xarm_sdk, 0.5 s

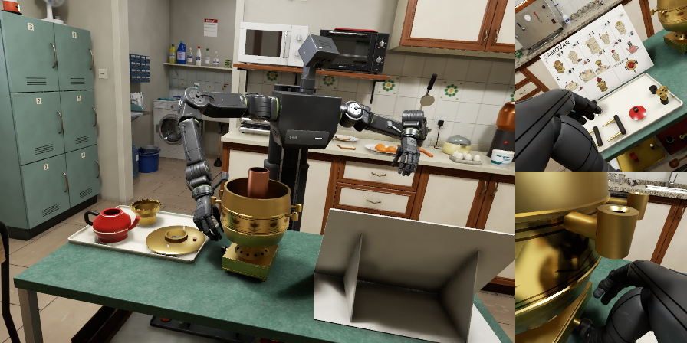R 559 -409 84, 24 52 -82, 90 -43 -1, 36, tips 13 15 104, 20 64 105, 6 64 105, -8 34 55, -18 33 50. L 434 234 259, -7 -20 -98, -94 33 0, 81, tips 13 10 103, 18 -89 104, 3 -90 105, -11 -90 102, -24 -88 86. Base. Camera 1401 -517 532, -93 23 -29, 21 97 8
right.set_servo_cartesian([559.4, -408.7, 84.4, -179.0, -34.8, 63.9])
right.set_gripper_position(383)
right.move_thumb(12.6, 14.8, 104.5)
right.move_index(19.9, 63.5, 105.0)
right.move_middle(5.7, 63.9, 105.2)
right.move_ring(-7.9, 33.6, 54.9)
right.move_little(-18.0, 33.1, 50.0)
left.set_servo_cartesian([434.4, 234.2, 258.6, 180.0, -12.2, -109.2])
left.set_gripper_position(850)
left.move_thumb(12.6, 10.4, 103.3)
left.move_index(17.7, -89.0, 104.3)
left.move_middle(3.3, -89.5, 105.2)
left.move_ring(-10.5, -90.1, 102.1)
left.move_little(-23.7, -87.9, 85.7)
base.move(0.0, 0.0, 0.0)

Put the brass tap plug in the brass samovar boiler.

right.set_servo_cartesian([531.1, -442.6, 111.1, -178.8, -34.7, 70.5])
right.move_thumb(12.9, 15.2, 104.7)
right.move_index(19.9, 63.6, 105.0)
right.move_middle(5.7, 64.0, 105.2)
right.move_ring(-7.9, 33.6, 55.0)
right.move_little(-17.8, 33.1, 49.5)
left.set_servo_cartesian([455.6, 191.8, 244.5, 180.1, -12.4, -109.4])
base.move(0.0, 0.2, 0.0)
